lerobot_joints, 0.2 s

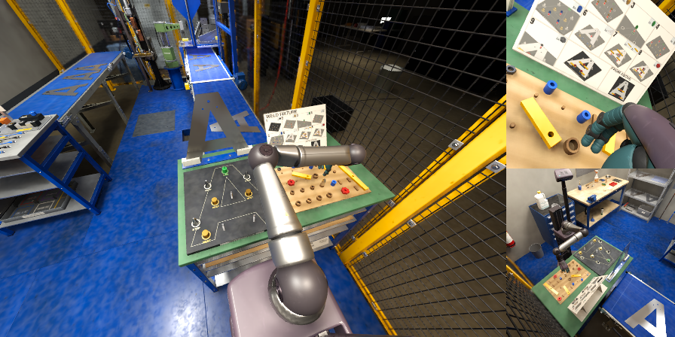R joints 3 74 -85 95 -68 -80 92, 473 -379 134, 0 0 -100, 97 -24 0, 33, tips 14 23 125, 24 70 125, 7 71 125, -10 40 66, -21 39 59. Torso joints 721. Base. Camera 19 129 758, 66 -20 -72, -29 -96 0
{"j1.pos": 3.4, "j2.pos": 74.3, "j3.pos": -84.6, "j4.pos": 94.5, "j5.pos": -68.1, "j6.pos": -80.3, "j7.pos": 92.4, "grip.pos": 34, "thumb_x.pos": 14.4, "thumb_y.pos": 23.0, "thumb_z.pos": 124.7, "index_x.pos": 23.8, "index_y.pos": 70.4, "index_z.pos": 125.1, "middle_x.pos": 6.5, "middle_y.pos": 70.8, "middle_z.pos": 125.4, "ring_x.pos": -9.6, "ring_y.pos": 40.5, "ring_z.pos": 66.1, "little_x.pos": -21.0, "little_y.pos": 39.2, "little_z.pos": 59.5, "t1.pos": 721.2, "forward.pos": 0.0, "left.pos": 0.0, "turn_left.pos": 0.0}

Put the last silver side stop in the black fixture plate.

{"j1.pos": 7.6, "j2.pos": 77.5, "j3.pos": -81.4, "j4.pos": 93.0, "j5.pos": -64.7, "j6.pos": -78.0, "j7.pos": 90.6, "grip.pos": 33, "thumb_x.pos": 14.5, "thumb_y.pos": 23.1, "thumb_z.pos": 124.7, "index_x.pos": 23.8, "index_y.pos": 69.7, "index_z.pos": 125.1, "middle_x.pos": 6.5, "middle_y.pos": 71.0, "middle_z.pos": 125.4, "ring_x.pos": -9.7, "ring_y.pos": 40.6, "ring_z.pos": 65.6, "little_x.pos": -21.6, "little_y.pos": 39.4, "little_z.pos": 59.3, "t1.pos": 721.2, "forward.pos": 0.1, "left.pos": 0.0, "turn_left.pos": 0.0}
